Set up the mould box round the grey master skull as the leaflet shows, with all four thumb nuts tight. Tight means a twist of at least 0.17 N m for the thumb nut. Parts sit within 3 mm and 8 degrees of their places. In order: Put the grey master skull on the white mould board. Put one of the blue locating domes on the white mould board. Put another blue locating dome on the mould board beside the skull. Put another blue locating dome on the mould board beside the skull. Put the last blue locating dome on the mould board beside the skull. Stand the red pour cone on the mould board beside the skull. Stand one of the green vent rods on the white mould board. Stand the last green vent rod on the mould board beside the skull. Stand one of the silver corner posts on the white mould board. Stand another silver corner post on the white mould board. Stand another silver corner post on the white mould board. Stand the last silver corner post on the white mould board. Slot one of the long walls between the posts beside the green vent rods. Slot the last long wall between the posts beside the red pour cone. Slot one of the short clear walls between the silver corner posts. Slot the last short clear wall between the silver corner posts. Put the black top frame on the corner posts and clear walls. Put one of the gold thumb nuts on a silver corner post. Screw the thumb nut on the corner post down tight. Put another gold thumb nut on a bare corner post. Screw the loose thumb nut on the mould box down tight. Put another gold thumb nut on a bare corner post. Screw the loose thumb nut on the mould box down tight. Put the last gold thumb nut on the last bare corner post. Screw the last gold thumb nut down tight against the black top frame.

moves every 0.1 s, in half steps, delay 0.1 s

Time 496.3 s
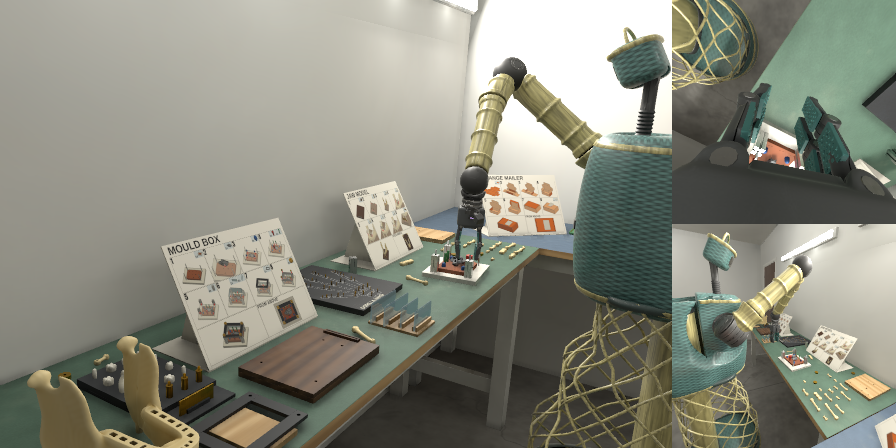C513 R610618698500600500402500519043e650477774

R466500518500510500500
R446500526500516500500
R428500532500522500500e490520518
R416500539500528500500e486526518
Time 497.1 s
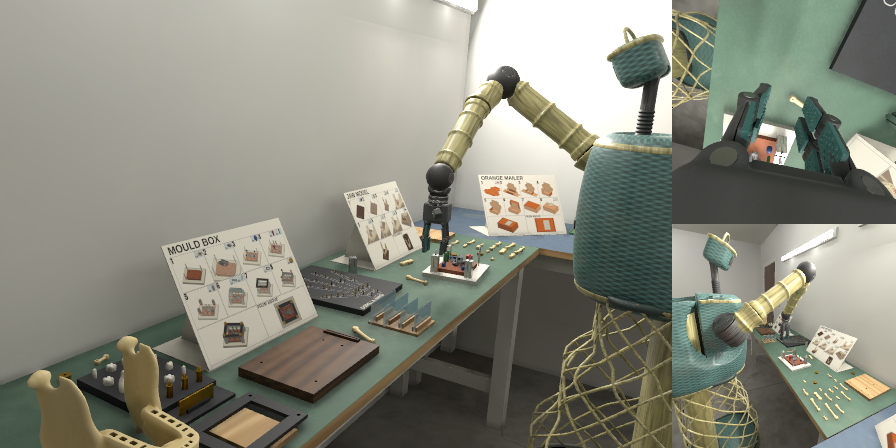C513 R581618712501600499414501551043e645486779

R414500541502536502500
R414500541500536502500
R412500541500536502500
R414500539500534500500e474532490
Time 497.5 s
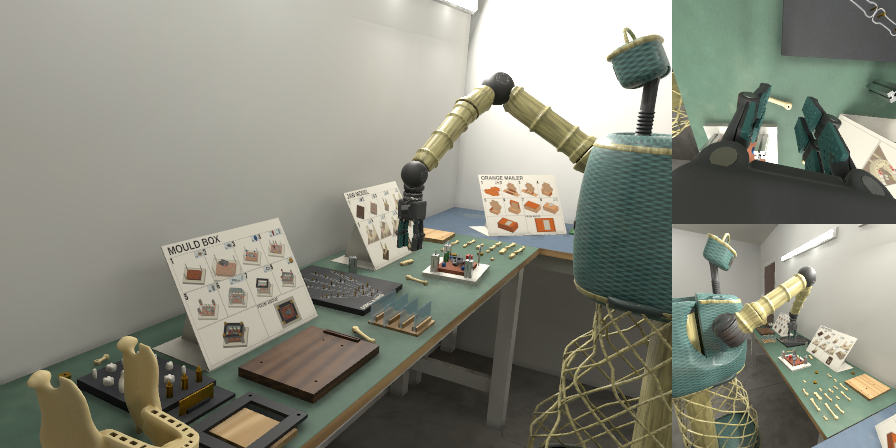C513 R564618720500600500429500570043e642490778

R412500539502534500500e472536490
R416502541502534502500
R420502538500530502500
R428504532500526502500
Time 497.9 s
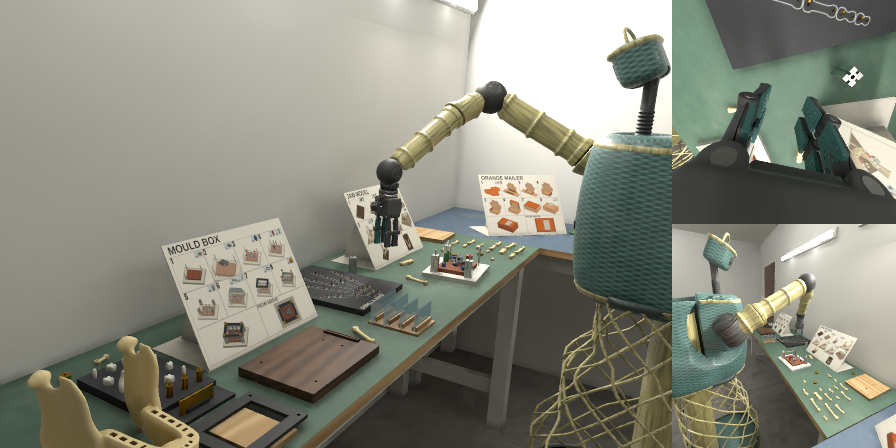C513 R545618729501600500449500586043e636498776

R434508530502524502500
R440512526502520502500e476540488
R448516522500516502500
R458520520500512502500
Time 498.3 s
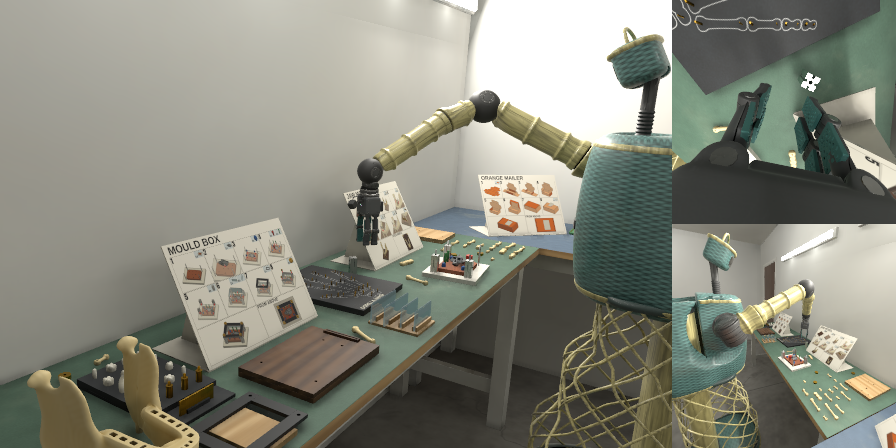C513 R530619736501600500466500594043e630506773

R466522516500510500500
R476524508
R486526504
R494522502502500502500
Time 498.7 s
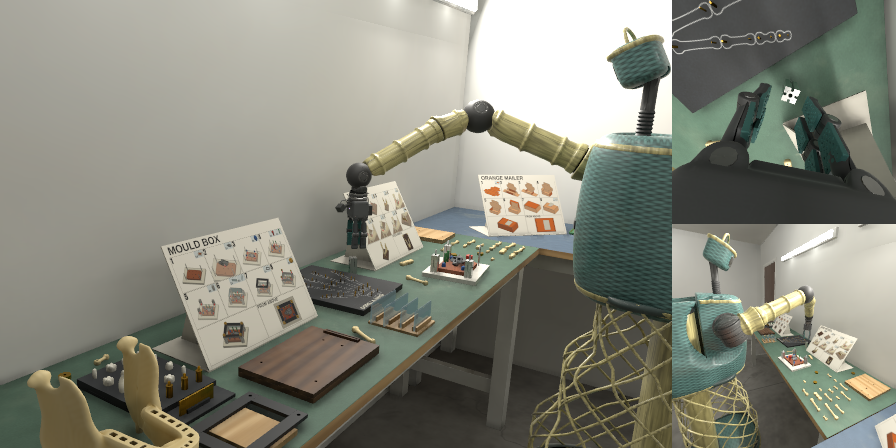C513 R523624740501600500473501596043e626515771

R498516502
R500508500
hold
hold
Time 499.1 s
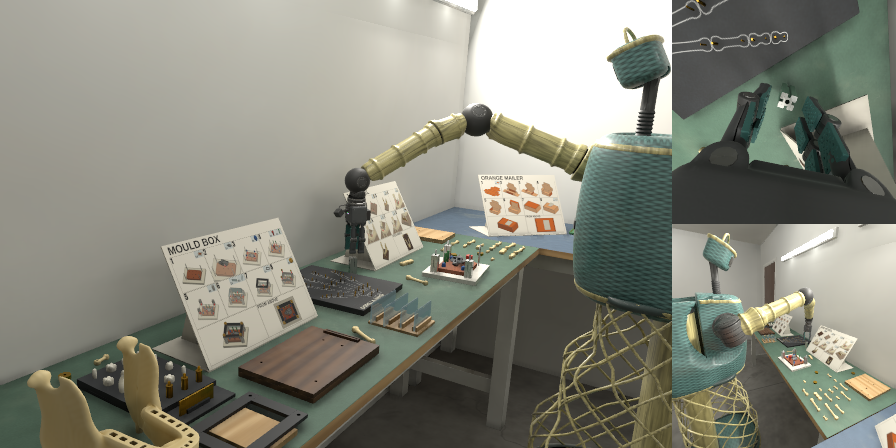C513 R522628740500600500473500596043e624517770

hold
hold
R500514504500502500494
R498528506500504500500
R498534504498504500500
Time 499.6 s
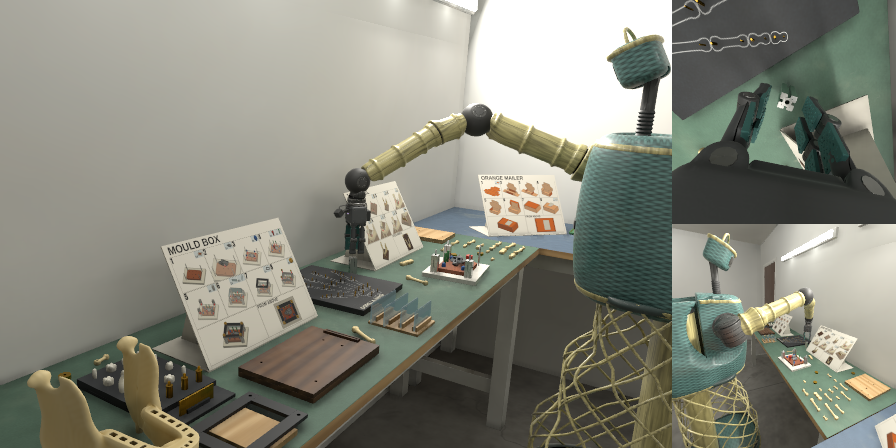C513 R522630741500600500474500597039e624518770

R498532502
R500528502500502500500
R500524500
R500518500e498512504
